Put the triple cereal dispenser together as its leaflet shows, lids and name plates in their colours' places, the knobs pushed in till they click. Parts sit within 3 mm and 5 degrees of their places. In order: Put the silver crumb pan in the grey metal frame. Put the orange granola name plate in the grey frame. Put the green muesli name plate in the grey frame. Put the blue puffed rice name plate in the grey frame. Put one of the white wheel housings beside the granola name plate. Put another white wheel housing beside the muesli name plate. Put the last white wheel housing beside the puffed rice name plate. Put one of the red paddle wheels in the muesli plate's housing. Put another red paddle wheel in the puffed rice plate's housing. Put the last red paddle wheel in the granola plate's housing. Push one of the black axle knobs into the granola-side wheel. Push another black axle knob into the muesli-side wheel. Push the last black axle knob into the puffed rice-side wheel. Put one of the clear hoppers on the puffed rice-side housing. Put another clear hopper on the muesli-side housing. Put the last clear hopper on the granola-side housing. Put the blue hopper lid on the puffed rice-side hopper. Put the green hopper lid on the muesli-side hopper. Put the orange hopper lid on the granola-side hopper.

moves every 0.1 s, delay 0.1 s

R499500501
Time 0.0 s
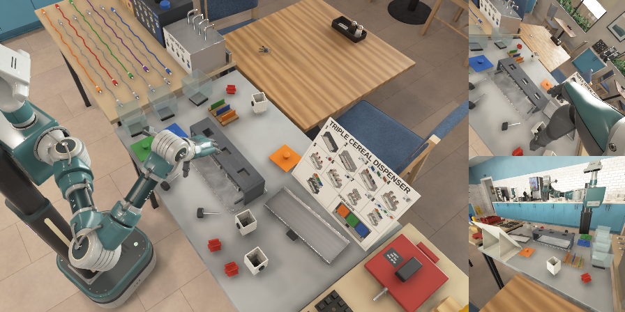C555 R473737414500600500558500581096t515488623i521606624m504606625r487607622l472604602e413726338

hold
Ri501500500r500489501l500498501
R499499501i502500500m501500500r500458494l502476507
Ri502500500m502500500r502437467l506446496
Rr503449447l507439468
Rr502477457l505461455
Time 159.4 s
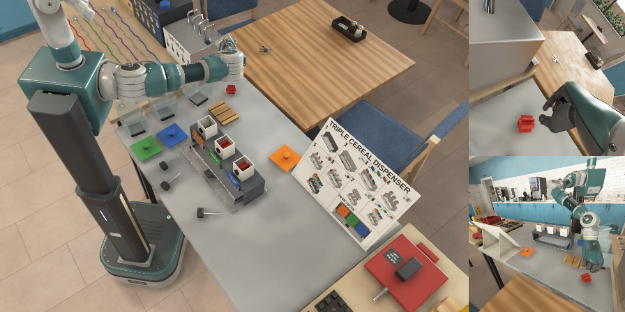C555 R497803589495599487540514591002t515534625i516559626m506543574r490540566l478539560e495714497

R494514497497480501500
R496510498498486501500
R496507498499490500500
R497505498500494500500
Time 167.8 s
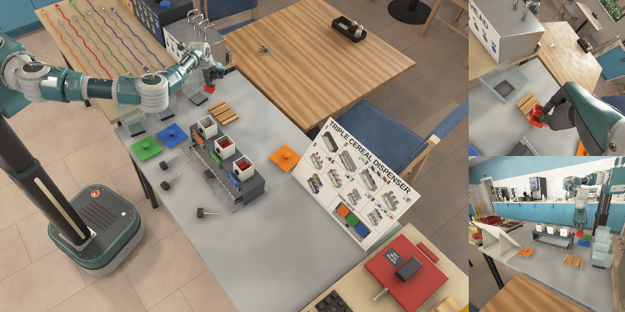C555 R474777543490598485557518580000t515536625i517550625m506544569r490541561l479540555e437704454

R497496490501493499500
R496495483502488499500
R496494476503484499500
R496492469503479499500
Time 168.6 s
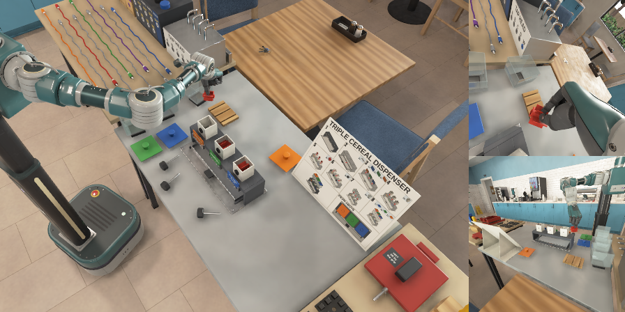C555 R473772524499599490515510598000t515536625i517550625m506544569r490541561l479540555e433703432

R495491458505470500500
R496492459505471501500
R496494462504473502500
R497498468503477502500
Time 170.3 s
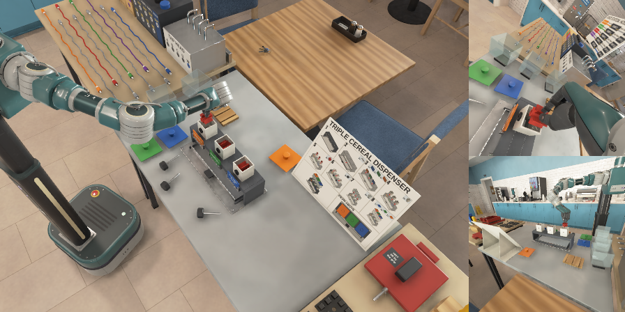C555 R472774497496600506451493587000t515537625i517551625m506544569r490541561l479540555e430704423

R500510496508500505500
R499515499505500503500
R498518500
R499519499e503506510
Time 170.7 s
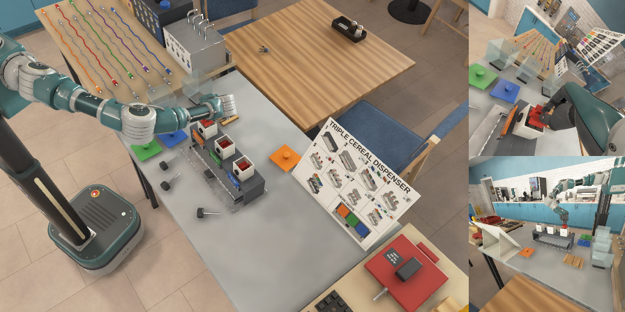C555 R473779497490598516452481586000t515537625i517551625m506544569r490541561l479540555e431707426

R498519499
R499516500
R498513500
R498509500
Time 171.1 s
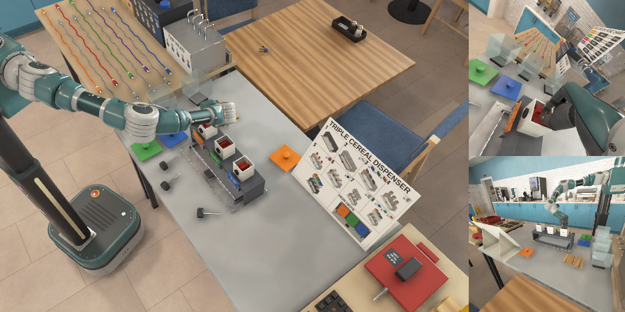C555 R473786496490598516452481586000t515537625i517551625m506544569r490541561l479540555e431708428

hold
hold
hold
hold
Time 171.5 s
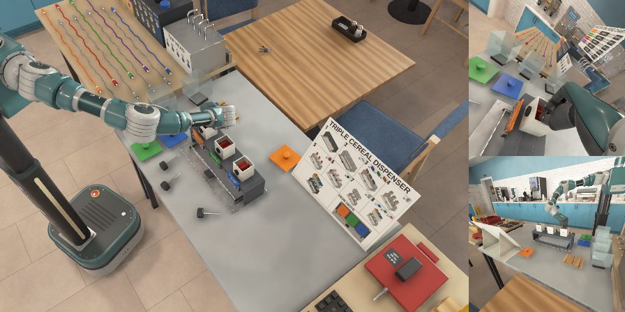C555 R472788497490598516452481586000t515537625i517551625m506544569r490541561l479540555e431709429

hold
R499499500
hold
R499499500
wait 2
R498498500t500504499
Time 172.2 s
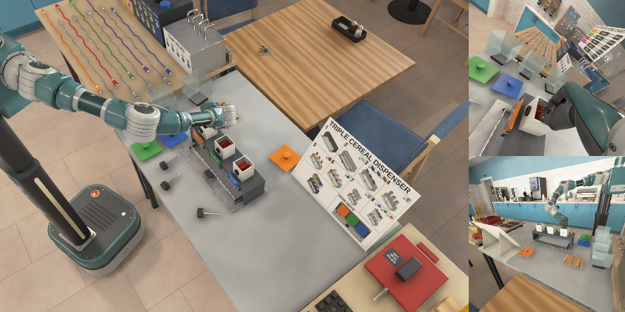C555 R473788497490598516452481586000t515537625i517551625m506544569r490541561l479540555e431709429

R498497500t500499500i500501500
hold
hold
R498494499
R499488499t500500499i499504501
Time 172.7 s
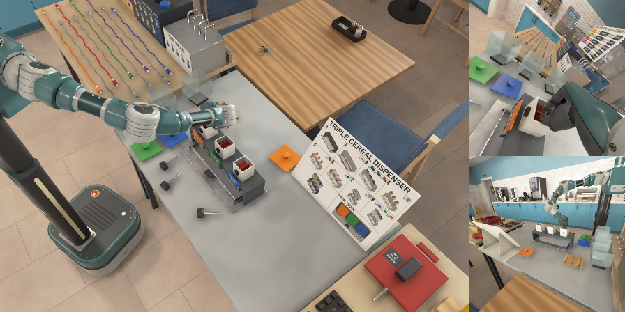C555 R473788497490598516452481586000t515534625i517550625m506544569r490541561l479540555e431709429

R499482500t500494499i497515502m500500501r500500501l500500501
R498480500t500489498i497520499m500500503r500500502l500499502
R498486500t500491499i498516499m500500504r500499503l500499503
Rt500498500i499507498m500500502r500499503
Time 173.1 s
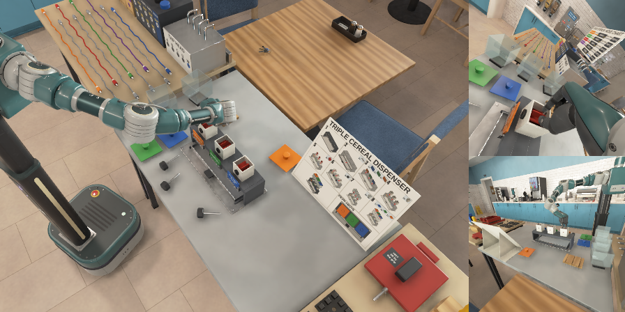C555 R473781496490598516452481586011t515527624i515563627m506544571r490541562l479540557e431706426

Rt500503501i500500499m500500502
Ri500497500m500500502r500500502l500500501
R498499500t500503500
hold
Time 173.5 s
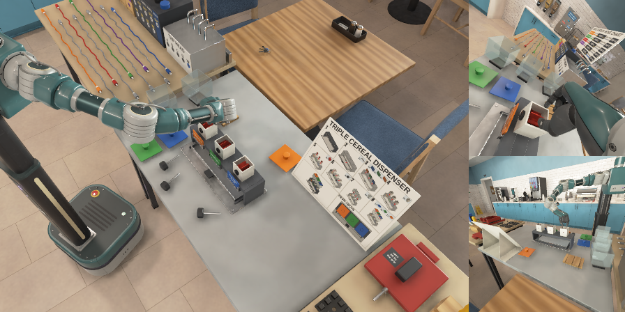C555 R473781497490598516452481586011t515528625i515565625m506543574r491540566l478539559e431706426

Re500506501
hold
Re499511500
Re497513499
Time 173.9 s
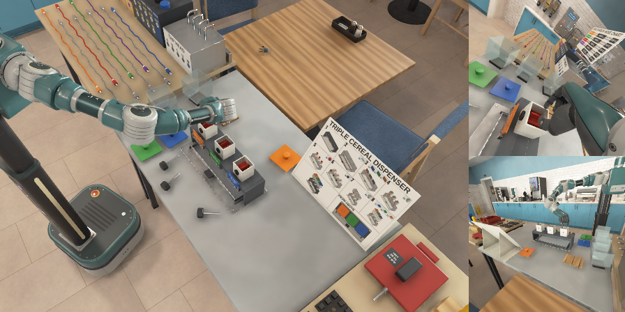C555 R473781497490598516452481586010t515529624i515564625m506543574r491540566l478539559e430708426

R498499500e496515499
Re497513500
Re498512501
Re497515501
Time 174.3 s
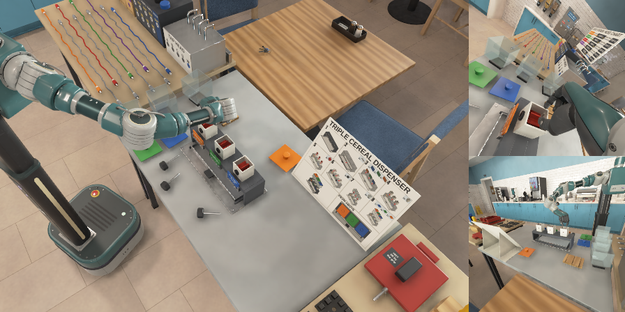C555 R473781497490598516453481586010t515529624i515564625m506543574r491540566l478539559e429713425

R498499500e496517501
Re497517502
Re497518503
Re495520503
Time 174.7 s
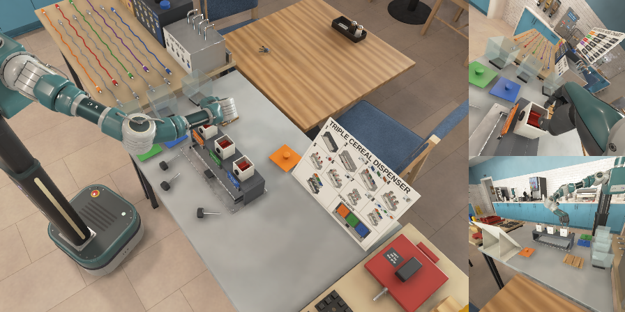C555 R473781497490598516453481586010t515529624i515564625m506543574r491540566l478539559e428717424

Re495522505
R498499500e495522506
Re494523507
Re494525509
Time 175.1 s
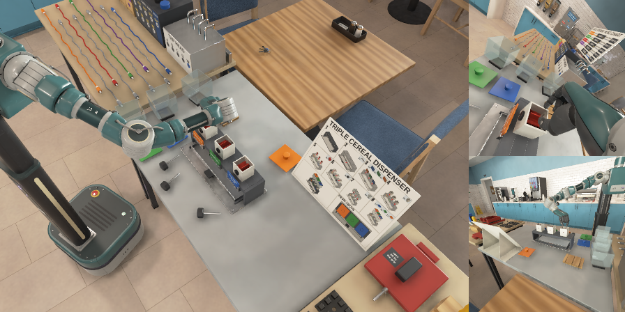C555 R473781496490598517453481586010t515529624i515564625m506543574r491540566l478539559e425727425

Re493525511
Re493525514
Re493525517
Re493524518
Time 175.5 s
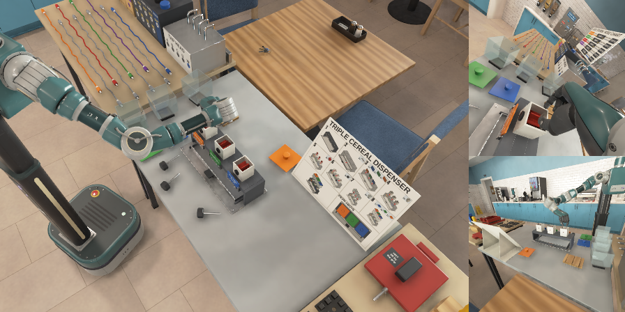C555 R473781496490598517453481586010t515529624i515564625m506543574r491540566l478539559e422737430

hold
Re499507508
hold
hold
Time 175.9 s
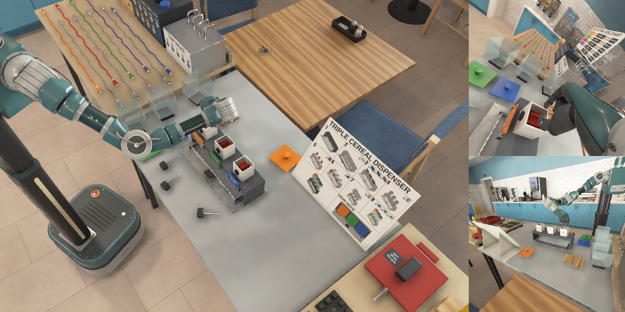C555 R473781496490598516453481586010t515529624i515564625m506543574r491540566l478539559e420741433

hold
R495491499500499499500t500494500i500506500
R490486496500499497500t500489500i500511500
R477492489501498492500t500484500i500516500e481513477
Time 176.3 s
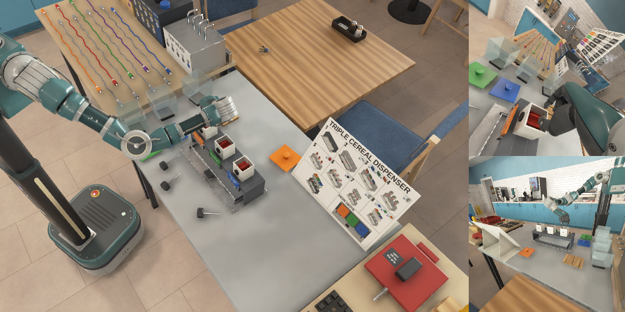C555 R472779496491598516452481586014t515526624i515567625m506544574r491540566l478539559e420741432

R464505480503497488500e465525467
R452515473504496485500
R447518470505496484500
R444521468506495483500
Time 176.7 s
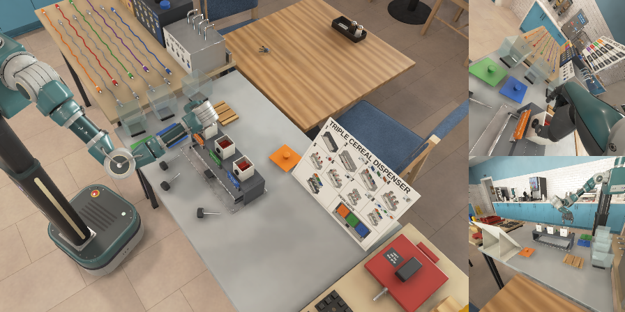C555 R456782486510597521445487583035t515513624i515581625m506544574r491540566l478539559e402751414

R443522467506495482500
R442523467506495481500
R442523467507495482500
R443525467507495483500
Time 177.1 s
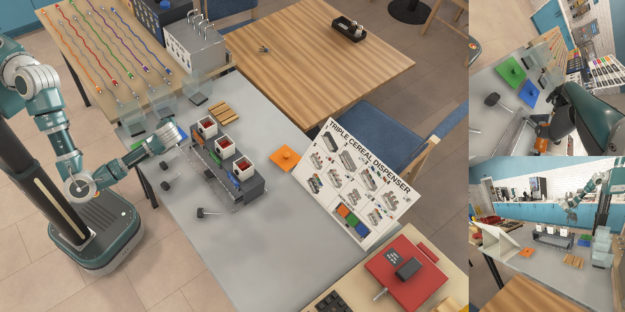C555 R435791473533589532438495578035t515512624i515581625m506544574r491540566l478539559e368759401

R446528468507495483500
R459535476506496487500
R477543487504497493500e463500505
R492542496e489503506
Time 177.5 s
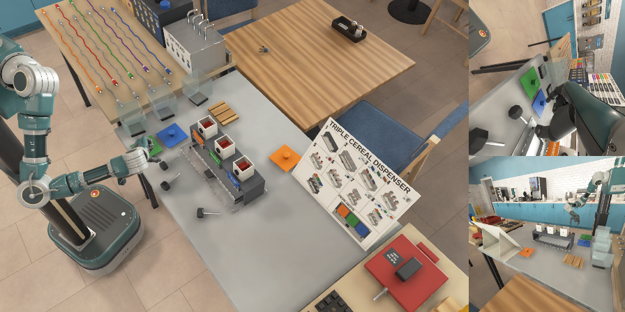C555 R419803463546579541434500575035t515512624i515581625m506544574r491540566l478539559e340759400

R499533500e499504505
R500520501499500500500
R499512502
R499506501
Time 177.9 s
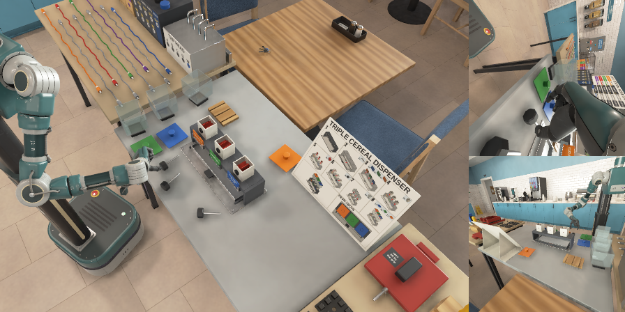C555 R418814463546579541433500574035t515512624i515581625m506544574r491540566l478539559e340760402

hold
hold
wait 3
R500500502
hold
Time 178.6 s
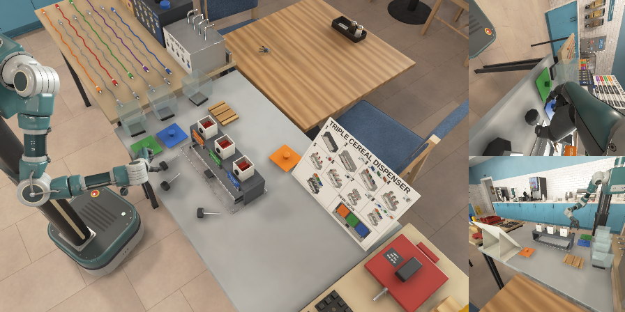C555 R418814463546579541433500574035t515512624i515581625m506544574r491540566l478539559e340761402

R501500502
hold
R500500501
hold
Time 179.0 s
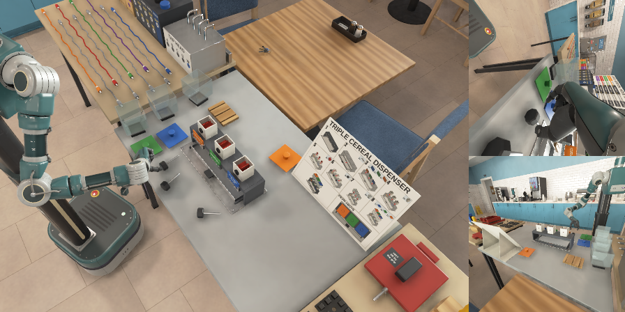C555 R419814463546579541433500574035t515512624i515581625m506544574r491540566l478539559e340761402

hold
Rt500497500i501505501m500500505
Rt500489501i503513501m499503523
Rt500481500i505517500m498525543
Rt500480498i506516499m499557543
Rt500486498i506510499m501558526
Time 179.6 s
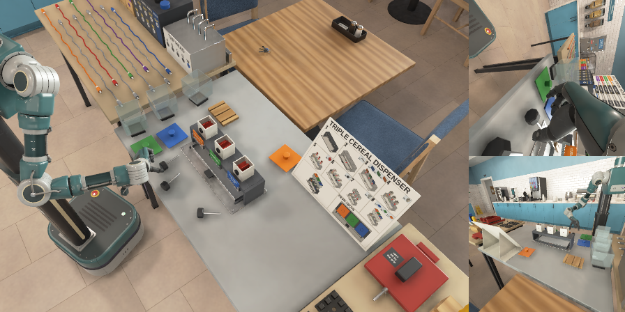C555 R419814463546579541433500574074t515494625i520599626m504567619r491540566l478539559e340761402

Ri504507498m502535506
Ri502503499m501514499
hold
Rt500503501i500498500m500496500
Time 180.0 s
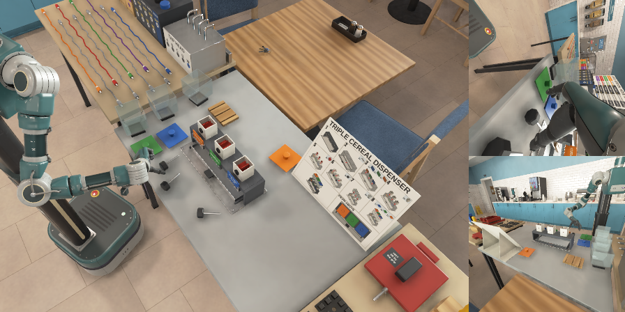C555 R419814463546579541433500574096t515488623i524603625m506605625r491540566l478539559e340761402

R500502501t500509501i500492500m500488500
R500504501t500514501i500491499m500487500
R501505501501501500500t500513501i500493499m500487501
R502507502t500512500i500492499m500488500
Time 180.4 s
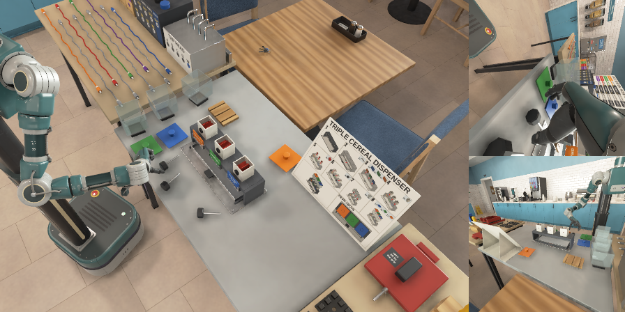C555 R419816463546579541433500575076t515501624i523592625m506591625r491540566l478539559e340761403

R505512505t500511500i500489500m500494500
R509517509t501511500i500493500m500496499r500500499
R510517510t500501500i500499500m500498500r499500500
R509516509t500501500i500498500
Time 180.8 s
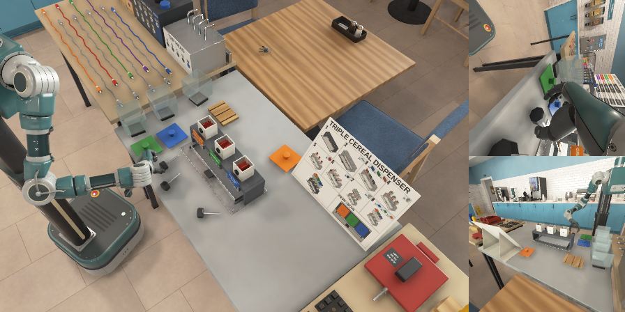C555 R421821465546578541434500575057t515512625i523583625m506584625r491540565l478539559e342763405

R507514508t501516498i500490499m500491499r500500499l501500499
R507512507t500502500i500497500m500499500r500500501l501500501
R504507505t501511499i500494500m500494500r500500499l501500500
Rt499492501i500504501m501503501r500500501l500500501
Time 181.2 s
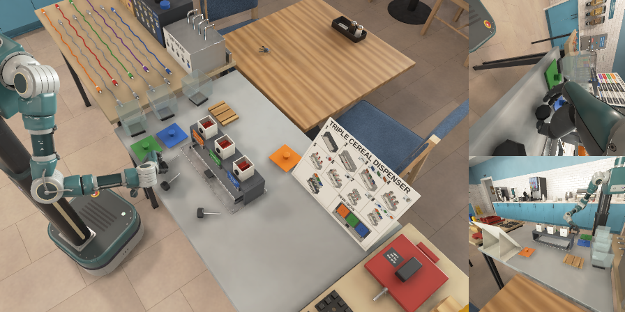C555 R425826468546578541434499575045t515518624i523578625m506579625r490540566l479539559e347766408

Rt500494500
Rt499501500i500497500m500497500
Rt500511500i500489500m500490500
Rt500513500i500488500m500488500
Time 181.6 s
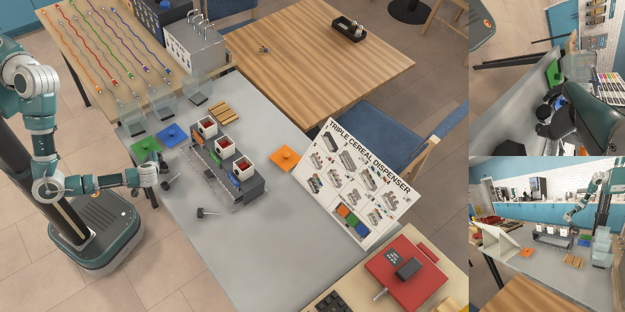C555 R425826468546578541434500575041t515520624i523575626m506575625r490540566l479539560e347766408

Rt500504499i500498499m500498499
Rt502518495i499492498m499493497r500500498l500500498
Rt503533488i498485495m499486494r500500497
R499497500t504539484i498479494m499481493l501500497
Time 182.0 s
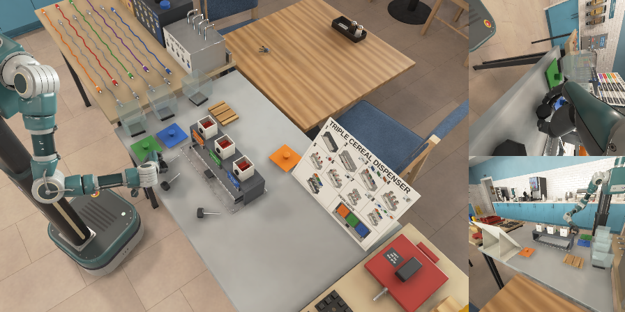C555 R425826468546578541434500575032t515525624i523572625m506572625r490540564l478539558e347766408

R499488501r500500497
R499479501t504538484i498478494m500480493r500500497l501501498
R500475501r500500497l500500498
R500478500r500500497l500500498
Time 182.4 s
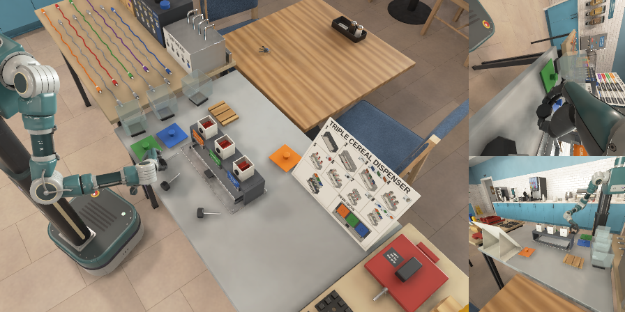C555 R425820468546578541434500575031t515525624i524571625m507571625r490540561l479540555e347764406

R500486500
Rr500501497l500501498
hold
hold
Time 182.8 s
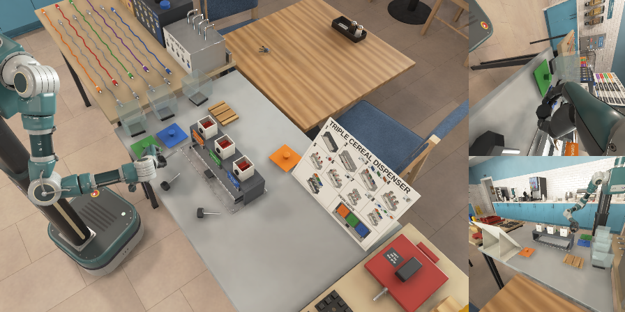C555 R425816468546578541434500575031t515525624i524571625m507571625r490541558l478541553e347764405

R502491503t504536485i498481494m498482493r500501498l500501498
R507480504500501500500t504535486i498482495m498483494
R519468508500502500500r499501499
R529463512501504500500t504536485i498481494m500482493r499502499
R537462516501505500500i498480494
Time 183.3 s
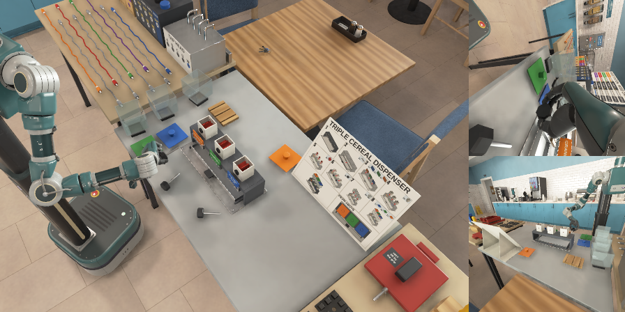C555 R430808470547578540435499576031t515525624i524571625m506571625r490542556l478542551e353763404

R536466516501505500500
R529474513501504499500
R520483508
R511493505
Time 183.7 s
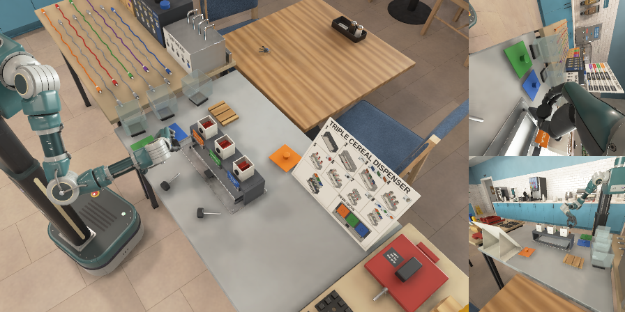C555 R442796475549578539440498580031t515525624i524571625m507571625r490543556l478542551e363763405

R506498503500501500500
R502501502
hold
R499500500500500499500
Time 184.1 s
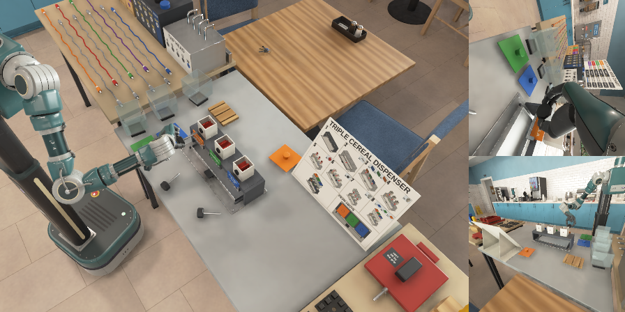C555 R446795476550578538441498581031t515525624i524571625m507571625r490543556l478542551e366763406

hold
hold
R504499504500501500500e505504505
R509499507501502500500
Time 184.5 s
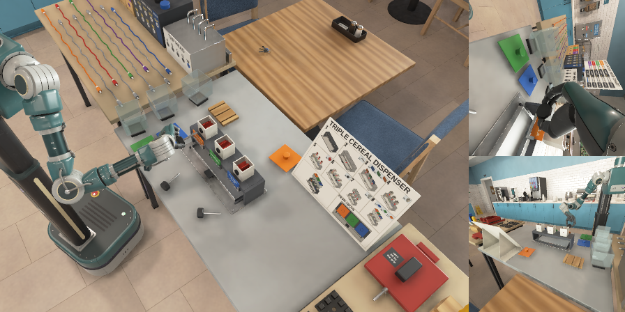C555 R446795476550578538441499581031t515525624i524571625m507571625r490543556l478542551e366764406

R514499510
R516500511
R520499515
R523499518
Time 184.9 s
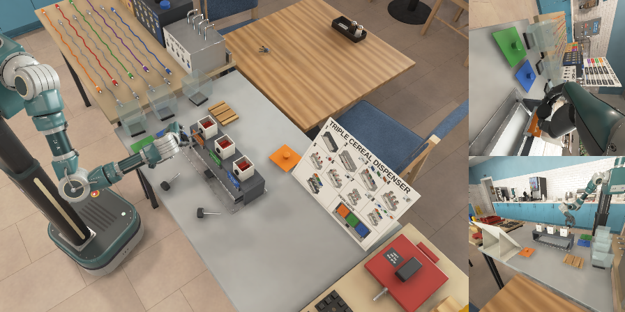C555 R452795480551577538442498582031t515525624i524571625m507571625r490543556l478542551e373765410

R524499518
R522499516
R516499512
R511499508
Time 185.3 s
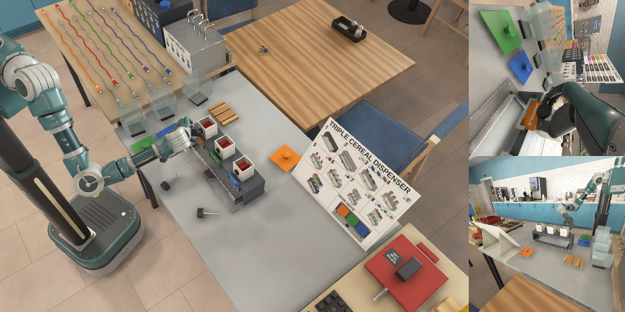C555 R461795487551577538442498582031t515525624i524571625m507571625r490543556l478542551e382764415

R504500504
hold
R499500500
R497500499
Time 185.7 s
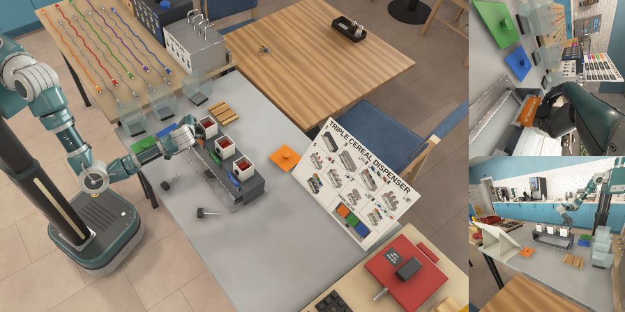C555 R463795488551577538442498581031t515525624i524571625m507571625r490543556l478542551e384764416

R496500498
R496500498
hold
R497499499t505535485i498481494
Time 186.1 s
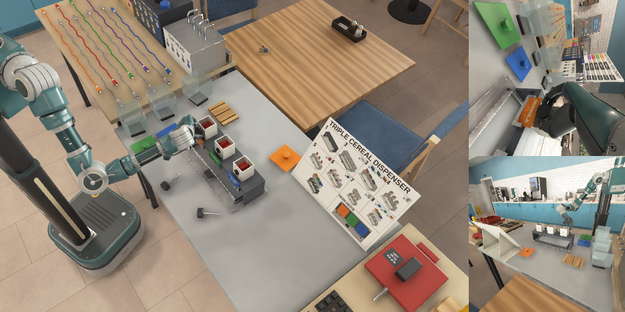C555 R462795488551577538442498582031t515525624i524571625m507571625r490543556l478542551e383764415

hold
Rt505534487i498482495m498483494
Rt505536485i497481494m498482493
R499499500
